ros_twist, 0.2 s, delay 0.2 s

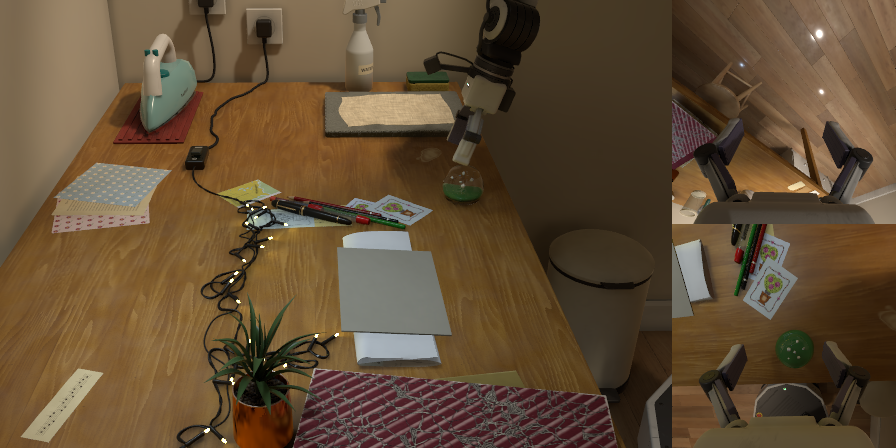R 433 -546 843, 28 -19 -94, -74 -67 -9, 92. L 680 247 1002, 0 0 -100, 0 100 0, 96. Camera 1439 154 1366, -63 -61 -48, -70 72 0

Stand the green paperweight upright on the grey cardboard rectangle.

right_twist: {linear: {x: -0.013, y: 0.008, z: 0.002}, angular: {x: 0.00, y: 0.03, z: 0.00}}
right_gripper: {position: 0.092}
left_twist: {linear: {x: 0.000, y: 0.000, z: 0.000}, angular: {x: 0.00, y: 0.00, z: 0.00}}
left_gripper: {position: 0.096}
